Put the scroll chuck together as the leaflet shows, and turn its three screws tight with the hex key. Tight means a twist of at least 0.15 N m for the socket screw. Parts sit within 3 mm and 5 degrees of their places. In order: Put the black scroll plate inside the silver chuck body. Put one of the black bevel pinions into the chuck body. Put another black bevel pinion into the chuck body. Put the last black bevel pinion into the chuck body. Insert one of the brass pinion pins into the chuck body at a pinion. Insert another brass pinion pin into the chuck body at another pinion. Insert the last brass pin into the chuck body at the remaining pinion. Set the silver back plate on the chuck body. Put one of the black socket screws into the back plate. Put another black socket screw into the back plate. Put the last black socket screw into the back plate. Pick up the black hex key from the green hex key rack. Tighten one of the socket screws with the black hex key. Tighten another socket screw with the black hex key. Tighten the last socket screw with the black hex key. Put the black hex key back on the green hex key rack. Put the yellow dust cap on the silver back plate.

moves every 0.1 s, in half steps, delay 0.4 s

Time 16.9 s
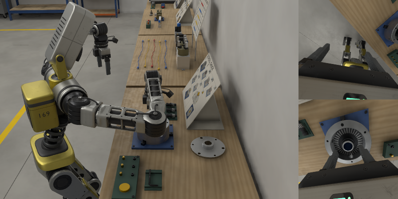C529 R500700565500600500495500400065e502661495 L438664625500600500547500412110e386622673

hold
hold
hold
hold
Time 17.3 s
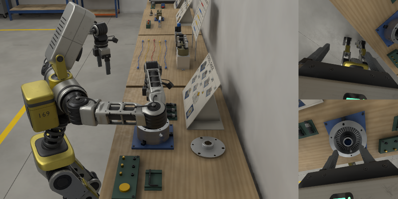C529 R500691565500600500495500400065e502653495 L438663625500600500547500412110e386622673

B500500505
B500500515
B500500527
R498500502 B500500538
B500500547
L498500500 B500500555
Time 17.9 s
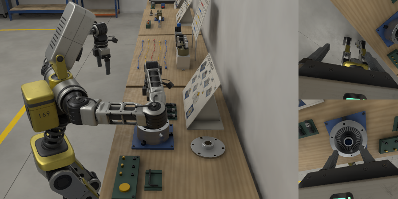C529 R500691566500600500496500400065e502653496 L437664625500600500548500413110e385622673

R500500502 B500500562
B500500568
R500500502500498500500 B500500573
B500500576
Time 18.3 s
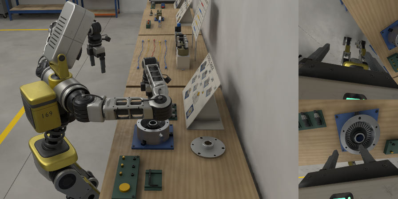C529 R497691580500600500509500400065e508653508 L427664631500600500559500419110e372622672

L498500500 B500500577
B500500576
B500500575
B500500572
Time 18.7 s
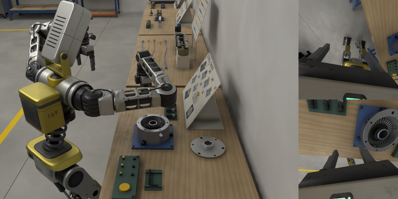C529 R489692602500600500531500405065e514653534 L410664636500600500575500434110e348622665

B500500566
B500500559
R500500498 B500500552
L502500502 B500500544
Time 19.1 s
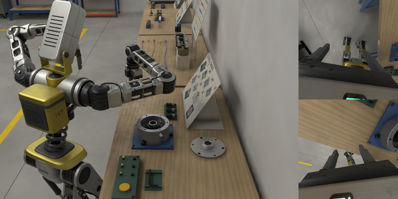C529 R475692624500600500552500415065e516653563 L389664638500600500588500453110e322622652

B500500534
R502500500 B500500523
B500500511
R502500498500502500500 L502500500 B503500503
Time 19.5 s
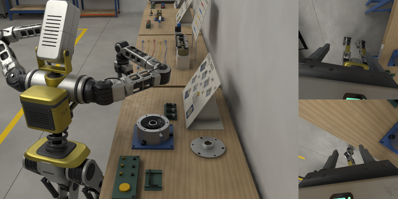C529 R461692637500600500566500425065e511653586 L374664637500600500595500469110e305622637

B513500500
R502500502 B527500500
B540500500
B550500500
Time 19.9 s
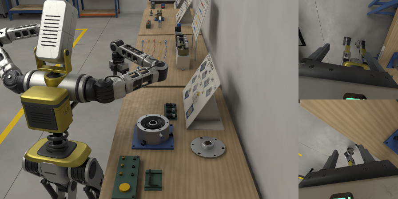C529 R456691641500600500570500429065e509653595 L370664636500600500597500475110e299622630

B556500500
B559500500
B559500500
B555500500
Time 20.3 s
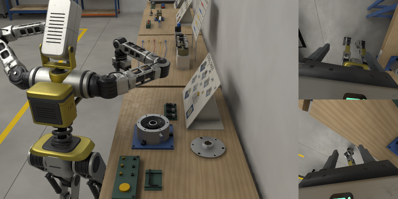C529 R459691654500600500570500429065e512653605 L373664649500600500597500475110e302622641

B548500500
B537500500
B525500500
B511500500
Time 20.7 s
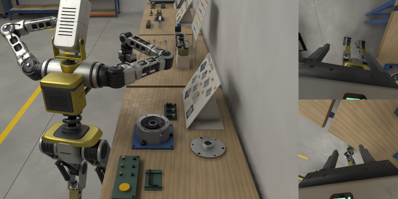C529 R466691679500600500570500429065e518653630 L380664674500600500597500475110e308622666

B501500498
B498500493
B499500487
B501500481
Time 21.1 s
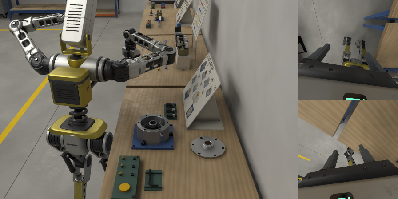C529 R470692694500600499570500429065e522653647 L384664689500600500597500475110e313622683

B501500475
B501500469
B500500464
L502500500 B500500459
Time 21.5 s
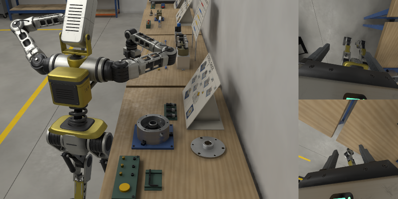C529 R472691691500600500568500427065e523653644 L386664688500600500596500472110e314622685

B500500453
R502500498 B500501448
B500500444
B500500440
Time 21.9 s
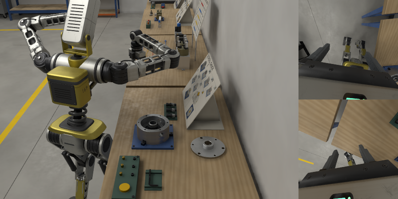C529 R480691684500600500560500420065e526653633 L394664690500600500593500463110e322622693

B500500436
B500500432
B500500429
B500500426
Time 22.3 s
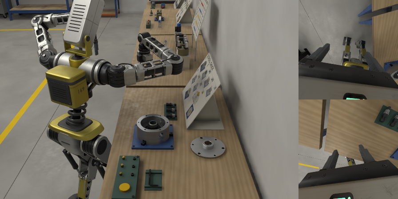C529 R492691670500600500546500411065e529653614 L408664691500600500585500448110e337622705

B500500423
B500500421
B500500419
B500500418
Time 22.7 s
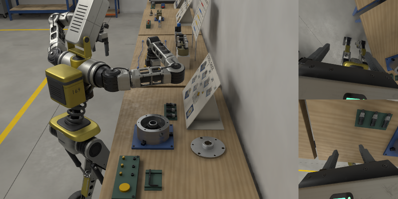C529 R504691650500600500526500403065e528653588 L427664688500600500572500431110e359622717

B500500417
B500500417
B500500417
B500500417
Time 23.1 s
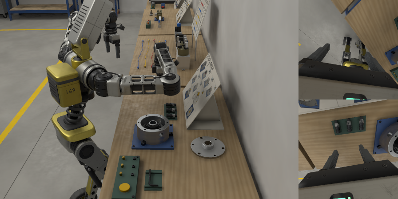C529 R512691625500600500502500400065e521653558 L446664680500600500553500415110e388622725

B500500417
B500500418
B500500420
B500500423
